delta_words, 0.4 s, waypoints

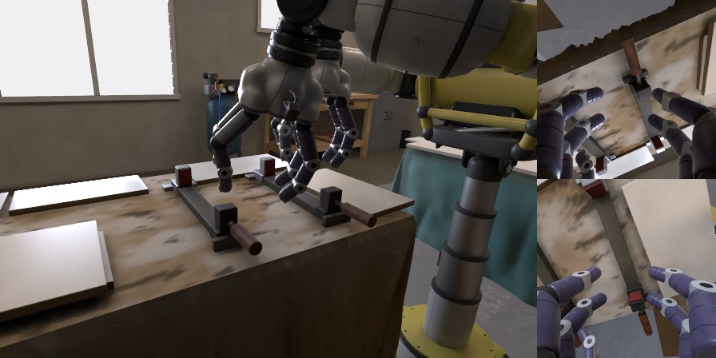R 116 213 828, -5 100 0, 98 5 19, 91, tips 29 -61 234, 29 55 234, -29 55 234, -29 -55 234. L -19 213 631, -23 96 16, -96 -21 -17, 95, tips 29 62 235, 29 -59 234, -29 -59 234, -29 59 234. Camera 353, 1 32 95, 100 -2 0

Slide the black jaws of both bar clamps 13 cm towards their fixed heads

R right 32 down 19 near 58 tipnear 1 ccw 18 tipleft 1 open 11t500498501i500509501m500509501r500491501 L left 70 down 10 away 18 tipaway 4 ccw 18 tipleft 4 open 7t500502499i500495500m500495500r500505500
